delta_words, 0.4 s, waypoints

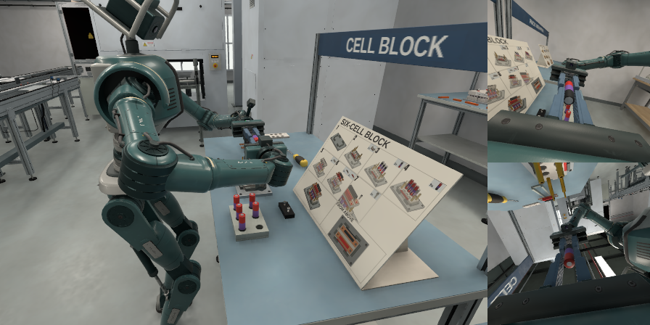R 40 280 765, -18 0 98, -98 0 -18, 21. L 31 279 805, 19 0 -98, -98 0 -19, 17. Base. Camera 484, 0 42 91, 100 1 0

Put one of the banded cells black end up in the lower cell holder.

R right 0 tipaway 0 open 13 L right 0 close 17 B500500500
